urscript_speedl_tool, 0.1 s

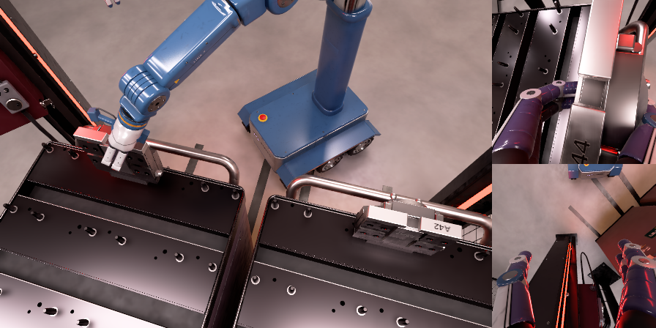R -456 628 918, 0 100 0, 48 0 -88, 126, tips 0 -75 146, 12 74 147, -12 74 147. L -349 683 369, -55 82 -18, 11 28 95, 62, tips 0 80 136, 12 2 133, -12 0 131. Camera 815, -6 89 45, 100 6 0

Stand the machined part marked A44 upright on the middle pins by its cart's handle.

speedl(in_tool([0.000, 0.000, 0.000, 0.00, 0.00, 0.00]), a=5) # right
rq_move(0) # right
set_thumb([0.000, 0.000, 0.000]) # right
set_index([0.000, 0.000, 0.000]) # right
set_middle([0.000, 0.000, 0.000]) # right
speedl(in_tool([-0.015, 0.012, 0.020, 0.00, 0.00, 0.00]), a=5) # left
rq_move(159) # left
set_thumb([0.000, 0.000, 0.000]) # left
set_index([0.000, 0.000, 0.000]) # left
set_middle([0.000, 0.000, 0.000]) # left
